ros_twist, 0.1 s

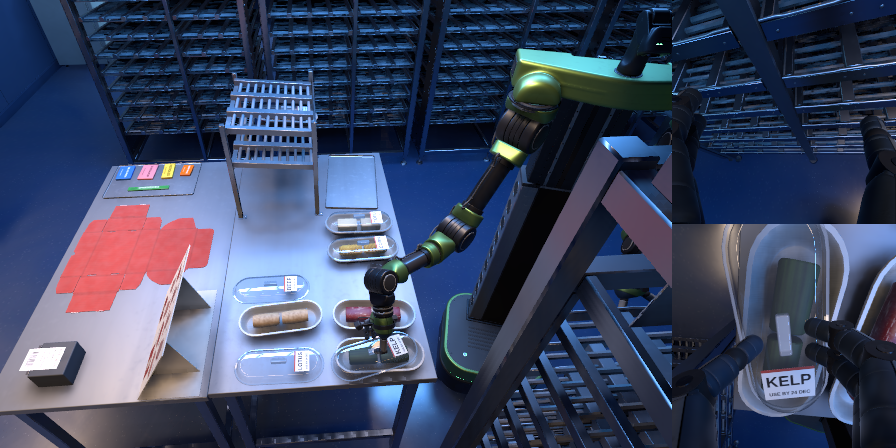R 604 -548 127, 3 -13 -99, -84 -53 4, 34, tips 0 -26 146, 12 25 146, -12 25 147. L 380 249 204, 73 46 -51, 32 -88 -35, 126, tips 0 75 145, 12 -74 147, -12 -74 147. Base. Camera 1284 -499 1289, -70 -18 -69, -25 97 0

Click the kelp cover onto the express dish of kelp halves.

right_twist: {linear: {x: -0.005, y: 0.013, z: -0.101}, angular: {x: 0.00, y: 0.00, z: 0.00}}
right_gripper: {position: 0.034}
right_thumb: {thumb_x: 0.000, thumb_y: 0.000, thumb_z: 0.000}
right_index: {index_x: 0.000, index_y: 0.000, index_z: 0.000}
right_middle: {middle_x: 0.000, middle_y: 0.000, middle_z: 0.000}
left_twist: {linear: {x: 0.000, y: 0.000, z: 0.000}, angular: {x: 0.00, y: 0.00, z: 0.00}}
left_gripper: {position: 0.126}
left_thumb: {thumb_x: 0.000, thumb_y: 0.000, thumb_z: 0.000}
left_index: {index_x: 0.000, index_y: 0.000, index_z: 0.000}
left_middle: {middle_x: 0.000, middle_y: 0.000, middle_z: 0.000}
cmd_vel: {linear: {x: 0.000, y: 0.000}, angular: {z: 0.00}}
